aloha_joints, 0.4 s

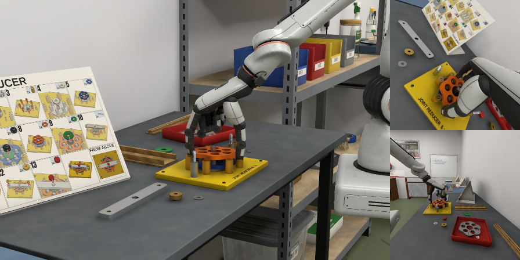R joints -23 -11 139 -46 25 46, 487 146 62, 1 -4 -100, 100 6 0, 70, tips 24 4 177, 22 126 179, 9 64 89, -14 61 80, -31 59 72. Torso joints 450. Base. Camera 159 1692 501, 23 -94 -24, -97 -24 0
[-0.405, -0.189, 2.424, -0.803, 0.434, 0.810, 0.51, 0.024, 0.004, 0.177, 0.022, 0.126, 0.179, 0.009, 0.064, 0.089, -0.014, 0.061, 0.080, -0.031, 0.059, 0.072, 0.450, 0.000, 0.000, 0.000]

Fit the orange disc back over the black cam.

[-0.419, -0.185, 2.424, -0.830, 0.435, 0.843, 0.40, 0.024, 0.045, 0.174, 0.024, 0.089, 0.175, 0.009, 0.065, 0.089, -0.014, 0.061, 0.080, -0.030, 0.059, 0.073, 0.450, 0.000, 0.000, 0.000]
